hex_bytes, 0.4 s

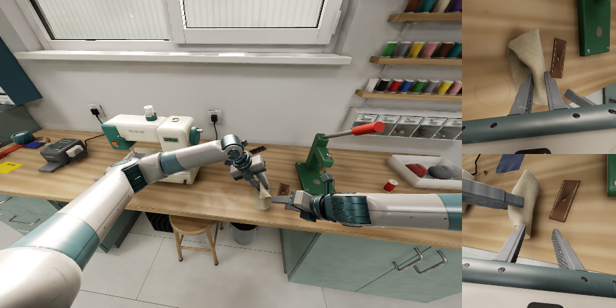R 196 535 384, -37 72 58, 85 51 -10, 56. L 135 530 462, 52 85 8, 86 -51 -10, 22. Base. Camera 588, 0 61 80, 100 0 0

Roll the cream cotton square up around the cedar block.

8B17F67E78D871588790D80F7C77BC5F88037C7DAC800800800
